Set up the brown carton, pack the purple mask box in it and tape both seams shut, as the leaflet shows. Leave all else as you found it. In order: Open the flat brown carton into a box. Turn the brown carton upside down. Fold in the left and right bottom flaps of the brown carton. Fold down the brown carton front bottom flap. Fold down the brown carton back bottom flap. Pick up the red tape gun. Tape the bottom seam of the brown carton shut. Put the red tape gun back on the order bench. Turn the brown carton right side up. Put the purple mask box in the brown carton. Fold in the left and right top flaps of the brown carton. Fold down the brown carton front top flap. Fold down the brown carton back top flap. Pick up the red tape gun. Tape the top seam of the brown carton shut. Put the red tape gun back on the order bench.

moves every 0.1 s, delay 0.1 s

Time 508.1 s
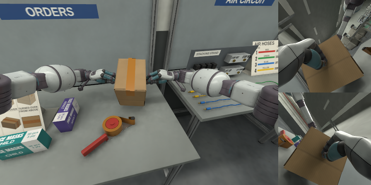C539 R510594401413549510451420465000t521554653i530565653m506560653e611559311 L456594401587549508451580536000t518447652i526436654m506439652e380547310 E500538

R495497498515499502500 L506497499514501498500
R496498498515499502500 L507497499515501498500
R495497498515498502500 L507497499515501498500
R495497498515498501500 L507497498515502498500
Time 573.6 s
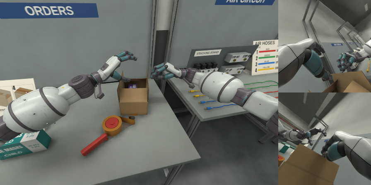C539 R518583397411545502455411500000t521557651i532567654m506561653e622568300 L483563384567544560471590467102t522503654i530381655m506381655e354585271 E500538

R497512498500500507500 L501499504493491505500t500511497i500490498m500489499
R497512499500500506500 L500499504492490506500t500509497i500490497m500491498
R498509500500500506500 L500499504491490507500t500505498i500495498
R498507500500500505500 L500498504490491508500i500493497
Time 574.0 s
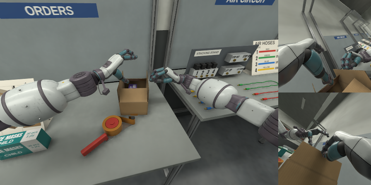C539 R516587396407536502464407500000t521557651i532567654m506561653e620576299 L483563386555554563471584453119t522515651i529373654m506368653e351571276 E500538

R498507500500500503500 L500498505489491509500
R499505501500500502500 L501499506488491509500
R500503501 L502500506488491509500
L501500506488491510500
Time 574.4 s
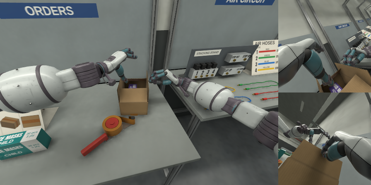C539 R516589397405532501468405500000t521557651i532567654m506561653e617580299 L483563388542568560469573439119t522517650i529371654m506367653e351555283 E500538

L501501506487491510500
L501501506486491509500
L501503507486492508500
L501504507487492508500
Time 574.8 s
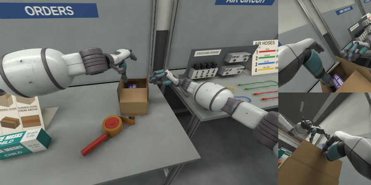C539 R516590397405531501469405500000t521557651i532567654m506561653e617580300 L482565390523584549471554421119t521517650i529371654m506367653e357543291 E500538

L500506507487491508500e520478519
L500507507487491507500
L500509507487491506500
L500512507487492504500
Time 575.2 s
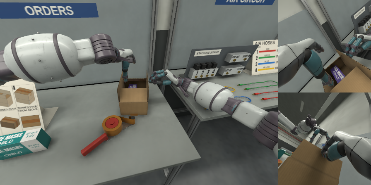C539 R516590397405532501468405500000t521557651i532567654m506561653e617580299 L482568392511593535476537410119t521517650i529371654m506367653e365534298 E500538

L499513507488492503500
R499500500 L499514506488492503500
L499514506489492502500e516495511
L499514506491493501500
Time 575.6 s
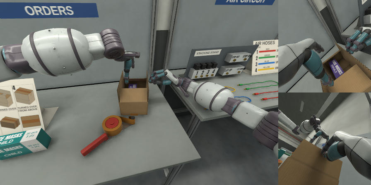C539 R516590397405532501468405500000t521557651i532567654m506561653e617580299 L481574394503598518485519403119t521517650i529371654m506367653e373532304 E500538

L499513505493494501500
L498514504493494501500
L499510504494495501500
L500508503495496501500
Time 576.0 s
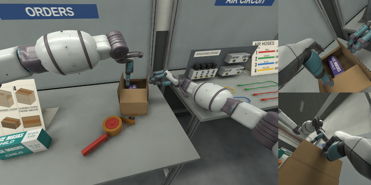C539 R516591397405532501468405500000t521557651i532567654m506561653e616580300 L480581396501600505496505400119t521517650i529371654m506367653e378533308 E500538

L500506502497497501500
L500504501498498500500
hold
L499501500499500500500
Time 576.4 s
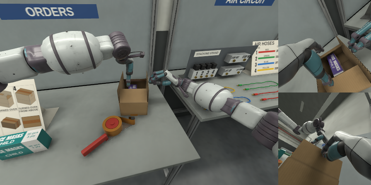C539 R516591397405532501468405500000t521557651i532567654m506561653e616580300 L480584397500600501499501400119t521517650i529371654m506367653e380534310 E500538

hold
hold
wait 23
L501506501
L501511501e501502501
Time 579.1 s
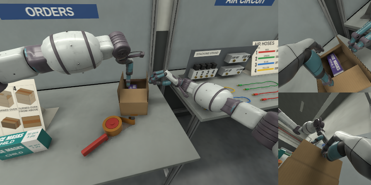C539 R516591397405532501468405500000t521557651i532567654m506561653e616580300 L480584397500600500499500400119t521517650i529371654m506367653e380534310 E500538

L500516501
L499515500t500498501i501501500m500501501
L499514500t500496502m500505502
L500513500t500495502i500501500m500506501
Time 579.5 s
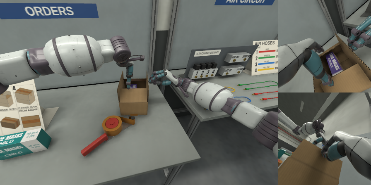C539 R516590397405532501468405500000t521557651i532567654m506561653e617580299 L480588397500600500499500400119t521517650i529371654m506367653e380535310 E500538

L501512500i500501500m500505501
L501511500t500495501i500495498m500505500
L500512500t500502499m500506500
L499512500m500507500
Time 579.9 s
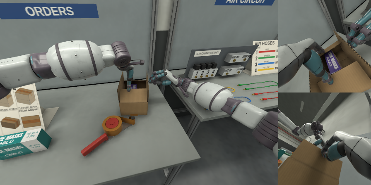C539 R516590397405532502468405500000t521557651i532567654m506561653e617580300 L480594397500600500499500400114t521511652i529380656m506373654e380538310 E500538

L499512500m500506500e500502500
L500512500m500506501
L500512500m500506500
L500512500m500506500
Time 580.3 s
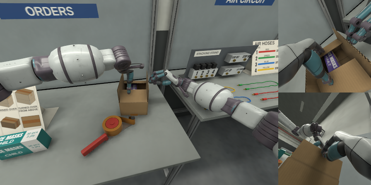C539 R516590397405532502468405500000t521557651i532567654m506561653e617580300 L480598397500600500499500400115t521514651i530377656m506381654e380539310 E500538

L500512500
L500512500t500487503i500498499m500502500
L500512499t501475504i500506501m500505500
L500511500t501465504i500513503m500509501
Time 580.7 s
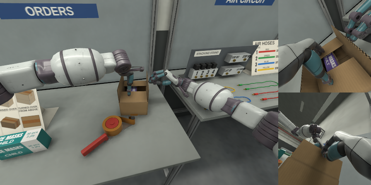C539 R516590397405532501468405500000t521557651i532567654m506561653e617580300 L480602397500600500499500400111t521513652i530378656m506385654e381541310 E500538

L500511501t501464502i500513502m500510500
L500510501t501475500i500511501m500509500
L499507500t501484498i500511499m500507499
L499507499t501488497i500516497
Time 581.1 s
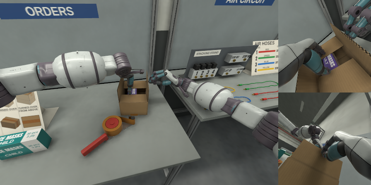C539 R516590397405532502468405500000t521557651i532567654m506561653e617580300 L480605397500600500499500400064t522476655i529390658m506394654e381543310 E500538

Lt500501498i500512497m500499500
Lt499512500i500503498m500496501
Lt499519501i500494499m500494501
Lt499520501i500490500m500495500
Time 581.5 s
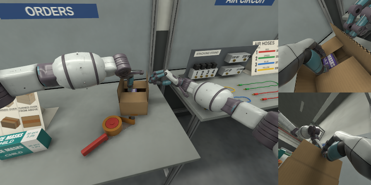C539 R516590397405532502468405500000t521557651i532567654m506561653e617580300 L480605397501600501499501400047t523467652i529404655m506396654e380544310 E500538

Lt499519501i500490500m500495500
Lt499517501i500491500m500495500
Lt500515500i500491500
Lt500513500
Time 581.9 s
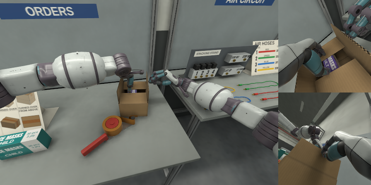C539 R516590397405532502468405500000t521557651i532567654m506561653e617580300 L480605398501600500499500400064t522480654i529398655m506392654e381544310 E500538

Lt500513500
Li500493500m500498501
hold
hold
Lt500512499
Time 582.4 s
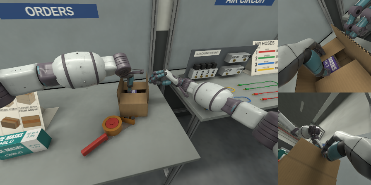C539 R516590397405532502468405500000t521557651i532567654m506561653e617580300 L480605398501600500499500400069t522483654i529395655m506391654e381544310 E500538

Li500495500m500497500
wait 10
L499503499
L499499499i501494500
L499494498t500510500m500498501e500493500
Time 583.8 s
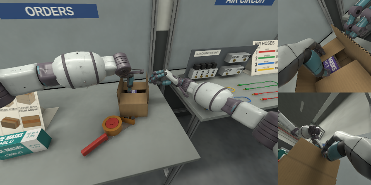C539 R516590397405532502468405500000t521557651i532567654m506561653e617580300 L480605398501600500499500400071t522484654i529394655m506390654e381543310 E500538

L500489498t500504500i500499500m500501501
L500486498t500506500i500498500m500499500
L500486497
L500484498t500506500i500495500m500496500
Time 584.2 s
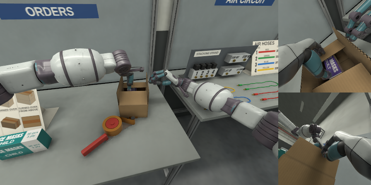C539 R516591397405532501468405500000t521557651i532567654m506561653e617580300 L480601397500600500500500400084t522494653i530390655m506388655e380541310 E500538

L500483498t500502500i500498500m500498500
L500483498t500505500i500495500m500495500
L500483498t500503500i500498500m500498500e499489500
L500484497t500506500i500495500m500495500
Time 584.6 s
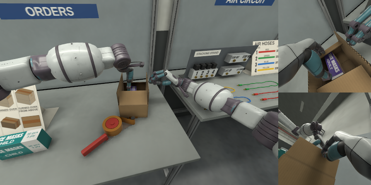C539 R516591397405532501468405500000t521557651i532567654m506561653e617580300 L480594396500600500499500400093t522498653i530385655m506385655e380538310 E500538

L500486496t500507500i500493500m500493500
L500489496t500509499m500490500
L499494495t500510498i500490498m500489499
L499497497t500510497i500489497m500489498
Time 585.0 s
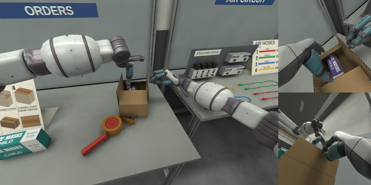C539 R516589397405532501468405500000t521557651i532567654m506561653e617580299 L480587394500600500500500400110t522507653i530377655m506377655e379534309 E500538

Lt500513495i500487495m500489496
L500500500t500508496i500492496
Li500494496
Li500493496
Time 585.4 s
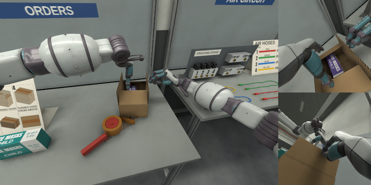C539 R516590397405532501468405500000t521557651i532567654m506561653e617580299 L480586393500600500499500400119t522521649i530367652m506363651e379534309 E500538

Lt502501499
Lt501501500
Lt499500500
hold
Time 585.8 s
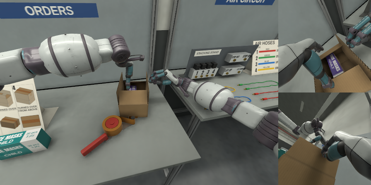C539 R516590397405532501468405500000t521557651i532567654m506561653e617580299 L480586393500600500499500400119t523521648i530365651m506362651e379534309 E500538

Lt499500500
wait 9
L500504499
L500509498
L500512497
